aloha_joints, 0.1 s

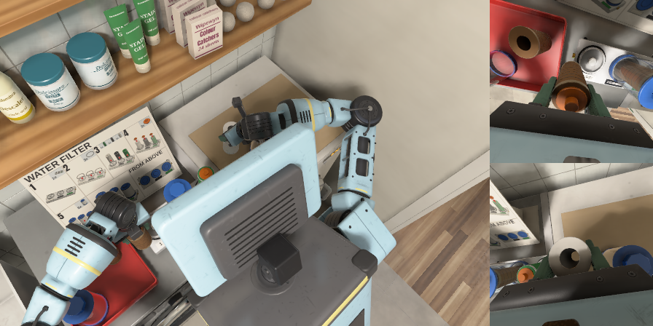R joints 135 56 -96 122 -107 78 -114, 530 -240 215, 56 3 -83, 4 -100 0, 54. L joints 135 42 -99 111 105 -89 68, 458 178 176, 0 0 -100, 0 -100 0, 56. Torso joints 417. Base. Camera 85 157 1164, 31 -34 -89, -66 -75 6
[2.358, 0.729, -1.732, 1.934, 1.832, -1.546, 1.181, 0.50, 2.350, 0.983, -1.674, 2.131, -1.863, 1.355, -1.988, 0.49, 0.417, 0.000, 0.000, 0.000]

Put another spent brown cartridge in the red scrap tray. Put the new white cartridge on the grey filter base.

[2.362, 0.767, -1.731, 1.964, 1.830, -1.552, 1.175, 0.41, 2.366, 0.962, -1.660, 2.125, -1.841, 1.373, -1.983, 0.40, 0.417, 0.000, 0.000, 0.000]
